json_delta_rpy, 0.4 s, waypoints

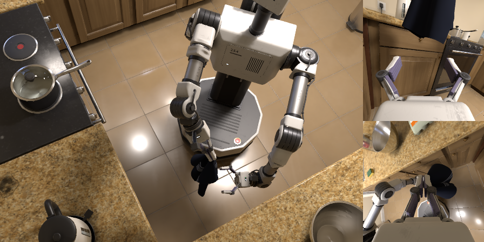R 672 -38 1165, 33 64 -69, 47 -75 -47, 1. L 628 60 794, 39 -88 26, -92 -35 17, 93. Camera 1111 -108 2317, -42 -6 -91, -29 95 8

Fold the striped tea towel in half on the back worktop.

{"right": {"position": {"x": 1.0, "y": -0.8, "z": 0.2}, "rotation": {"roll": 0.6, "pitch": 1.0, "yaw": -1.5}, "grip": 0.00}, "left": {"position": {"x": 3.7, "y": -7.3, "z": 1.0}, "rotation": {"roll": -0.5, "pitch": -0.2, "yaw": 1.0}, "grip": 0.81}}
